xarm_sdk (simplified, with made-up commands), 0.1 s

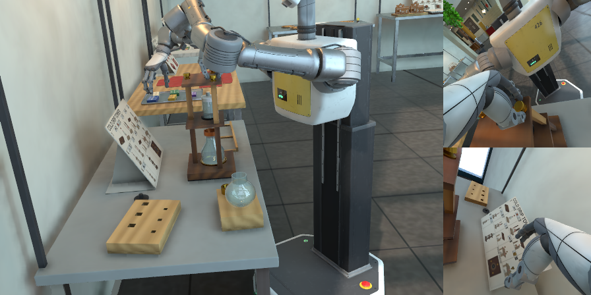R 441 -520 316, 0 0 -100, 92 39 0, 89, tips 10 -1 133, 26 104 135, 7 104 135, -11 44 71. L 344 -181 405, 0 0 -100, 100 -4 0, 22, tips 15 -30 133, 25 -71 136, 5 -67 134, -10 -46 60. Base. Camera 1035 1279 727, -41 -84 -35, -89 46 -7
right.set_servo_cartesian([441.4, -520.1, 315.6, 179.9, 0.0, 112.9])
right.set_gripper_position(727)
right.move_thumb(10.1, -1.3, 133.4)
right.move_index(25.9, 103.5, 135.3)
right.move_middle(6.9, 103.7, 135.5)
right.move_ring(-10.6, 43.8, 71.2)
left.set_servo_cartesian([343.7, -180.8, 405.1, -180.0, 0.2, 87.5])
left.set_gripper_position(184)
left.move_thumb(15.3, -30.2, 133.5)
left.move_index(25.5, -71.2, 136.1)
left.move_middle(5.2, -66.5, 134.2)
left.move_ring(-10.5, -45.8, 60.4)
base.move(0.0, 0.0, 0.0)

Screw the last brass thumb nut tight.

right.set_servo_cartesian([441.4, -519.9, 315.6, 180.0, 0.0, 112.9])
right.set_gripper_position(728)
right.move_thumb(10.4, -1.3, 133.4)
right.move_index(26.3, 103.6, 135.3)
right.move_middle(6.8, 104.1, 135.4)
right.move_ring(-10.7, 43.8, 71.3)
left.set_servo_cartesian([343.7, -180.6, 405.0, -180.0, 0.2, 87.5])
left.set_gripper_position(341)
left.move_thumb(13.3, -19.2, 133.5)
left.move_index(25.5, -79.1, 135.0)
left.move_middle(6.2, -80.6, 134.2)
left.move_ring(-10.5, -42.8, 67.4)
base.move(0.0, -0.1, 0.0)
